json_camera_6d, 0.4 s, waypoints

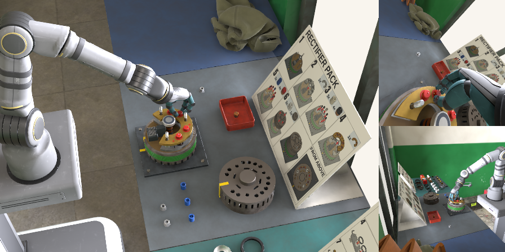R -28 -39 1569, 3 66 75, 89 -36 29, 11, tips 12 29 103, 20 53 105, 5 53 104. Base. Camera 1279, -2 -65 -76
{"arm": {"position": [-0.028, -0.039, 1.569], "rotation": [-0.461, -0.657, 0.596, 0.887, -0.364, 0.286], "gripper": 0.011, "thumb": [0.012, 0.029, 0.103], "index": [0.020, 0.053, 0.105], "middle": [0.005, 0.053, 0.104]}, "base": [0.000, 0.000, 0.000]}

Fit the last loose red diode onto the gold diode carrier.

{"arm": {"position": [-0.029, -0.044, 1.563], "rotation": [-0.461, -0.670, 0.582, 0.887, -0.365, 0.283], "gripper": 0.011, "thumb": [0.012, 0.028, 0.103], "index": [0.020, 0.053, 0.105], "middle": [0.005, 0.053, 0.104]}, "base": [0.000, 0.000, 0.000]}
